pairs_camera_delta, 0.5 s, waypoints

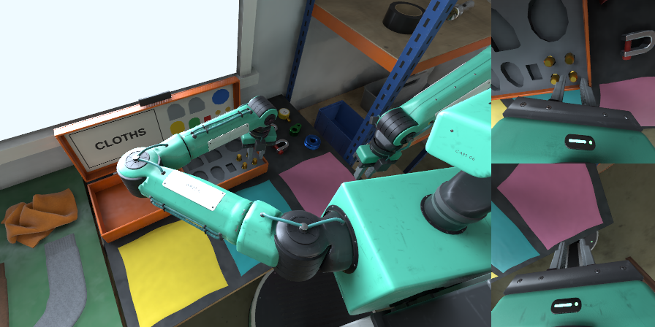R 363 34 845, -6 60 80, 98 -11 16, 27. L 35 -28 971, -6 60 80, 98 -11 16, 29. Base. Camera 842, 6 -60 -80

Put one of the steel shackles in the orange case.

R: position x=+0 y=+0 z=+0 | L: position x=+17 y=-24 z=-3 rotation rx=-0.3 ry=+6.0 rz=+8.0 grip=+12
